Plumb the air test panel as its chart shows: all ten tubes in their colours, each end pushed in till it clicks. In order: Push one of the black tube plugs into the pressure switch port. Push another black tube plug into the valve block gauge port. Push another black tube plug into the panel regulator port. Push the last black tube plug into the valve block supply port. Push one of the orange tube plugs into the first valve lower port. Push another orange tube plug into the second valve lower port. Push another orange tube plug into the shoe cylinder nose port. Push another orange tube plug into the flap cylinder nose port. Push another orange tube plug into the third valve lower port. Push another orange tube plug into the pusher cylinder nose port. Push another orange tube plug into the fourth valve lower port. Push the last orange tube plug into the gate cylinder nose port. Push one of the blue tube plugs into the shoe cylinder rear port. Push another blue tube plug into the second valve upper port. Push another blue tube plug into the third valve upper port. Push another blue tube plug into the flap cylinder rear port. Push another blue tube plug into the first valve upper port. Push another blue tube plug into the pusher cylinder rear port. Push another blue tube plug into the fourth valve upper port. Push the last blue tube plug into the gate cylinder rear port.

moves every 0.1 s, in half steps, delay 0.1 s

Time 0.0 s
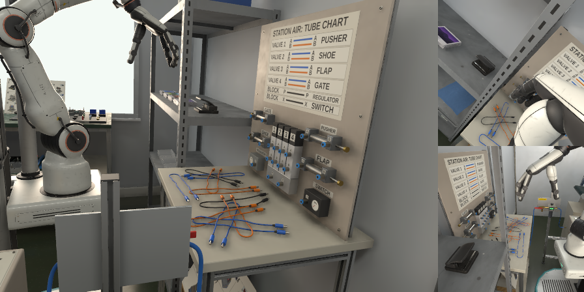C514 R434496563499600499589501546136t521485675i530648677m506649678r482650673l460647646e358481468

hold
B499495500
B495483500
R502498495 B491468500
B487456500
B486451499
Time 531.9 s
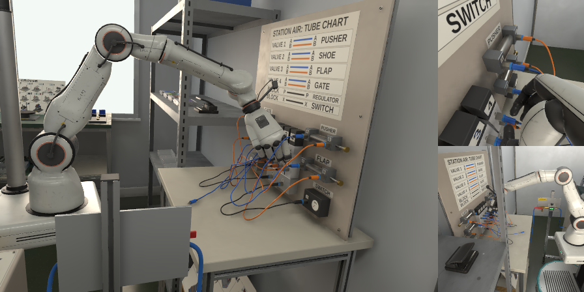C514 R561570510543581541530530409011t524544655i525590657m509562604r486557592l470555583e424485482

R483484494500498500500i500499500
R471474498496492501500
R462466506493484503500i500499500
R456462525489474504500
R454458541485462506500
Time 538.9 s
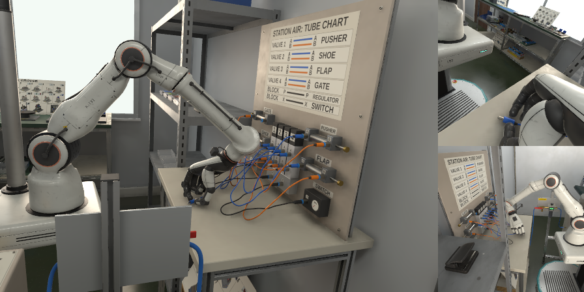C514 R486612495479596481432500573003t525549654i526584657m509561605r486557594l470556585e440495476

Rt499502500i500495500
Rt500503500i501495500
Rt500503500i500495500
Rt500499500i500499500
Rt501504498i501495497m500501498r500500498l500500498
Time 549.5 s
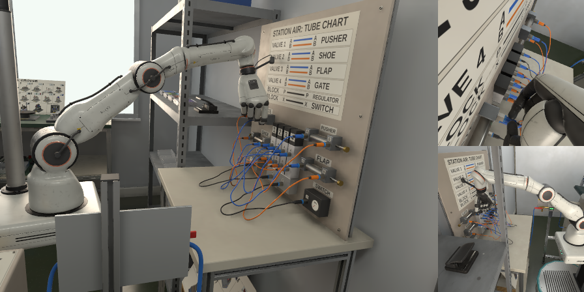C514 R545548560512590543523539411000t520554654i526579657m509564589r486562579l469560572e442508506

R494502496500500500500
R492502495
hold
hold
R497500497t503514493i503486492
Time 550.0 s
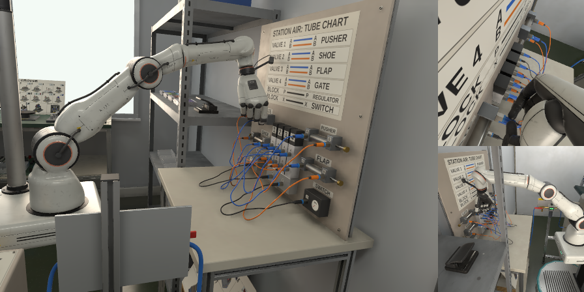C514 R544548559513590543523539411000t522554654i526578657m509564589r486562579l469560572e440505505

Rt501505498i501495498
R499500498t500499500i500501500
Rt500499500
R499500498t500498500i499502500
Rt500498500i499503500
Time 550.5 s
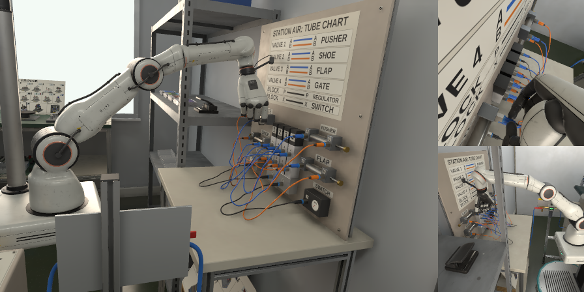C514 R544548559512590542523539411000t522552654i526579657m509564589r486562579l469560572e440506506

R496494495t501494500i499507499m500499502r500499502l500499502
R488488492t502489501i499509499m500499508r500500505
R476478483499500498500t502493500m500497510r500499506l501497507
R467470476t501498500m500499510r500497509l501499504
R456462468499498496500m500500508r500497507l501498507
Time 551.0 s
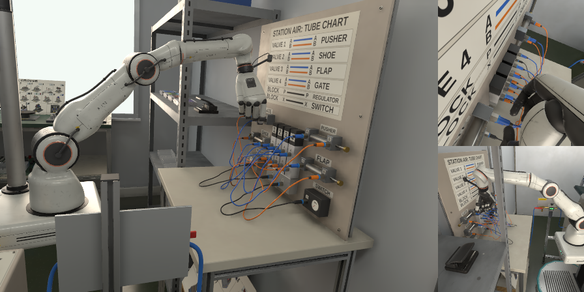C514 R540544556513590542523539411011t524543655i525589656m509561600r486560587l469557578e435499502

R448458460498498494500m500500503r500498505l501499506
R437458453497498493500i500499500m500500503r500500503l501499505
R431462449494498490500t501501500r500499502
R423474450492500490500
R420486453493500492500l500500501
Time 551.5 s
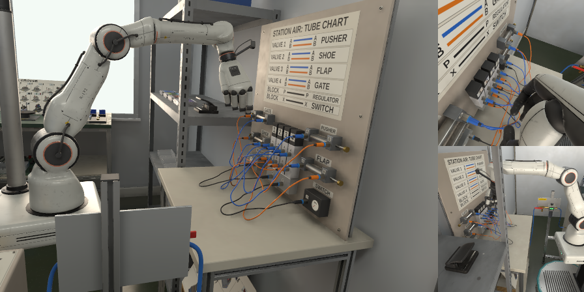C514 R523535544520589540528534410010t524544655i525589657m509561605r486557593l470556584e412481488

R432494462493500494500r500500501
R447496469494500496500
R464496478
R477494485
R490496491
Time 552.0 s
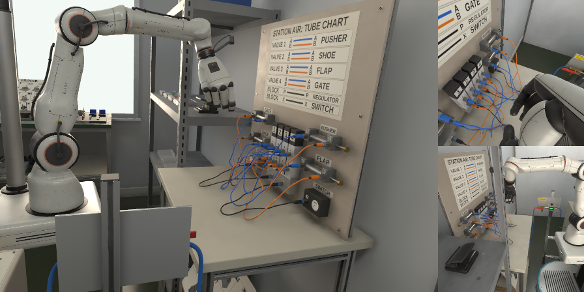C514 R511533536524589538530530409010t525544655i525589657m509561605r486557594l469556585e398476479

hold
hold
hold
R499498498
hold
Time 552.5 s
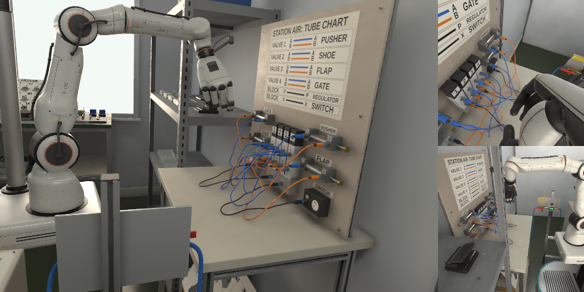C514 R510533536524590537530530409010t525544655i525589657m509561605r486557594l469556585e398477479

hold
hold
hold
hold
hold
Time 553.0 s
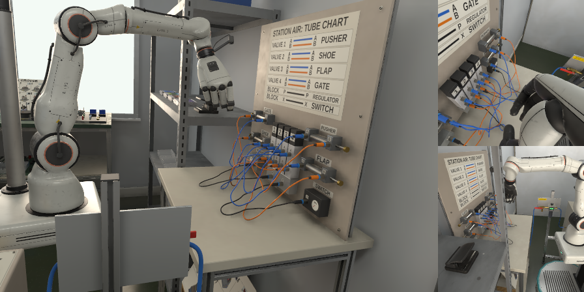C514 R510533536524590537530530409010t525544655i525589657m509561605r486557594l469556585e398477479

hold
hold
hold
hold
hold
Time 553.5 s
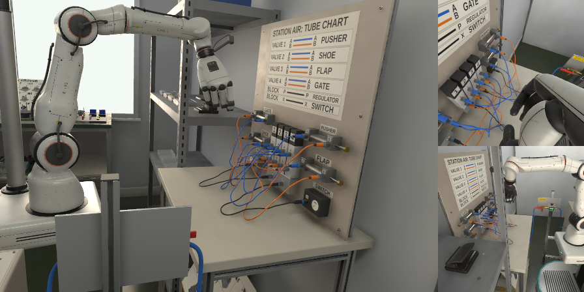C514 R510533536524590537530530409010t525544655i525589657m509561605r486557594l469556585e398477479

done
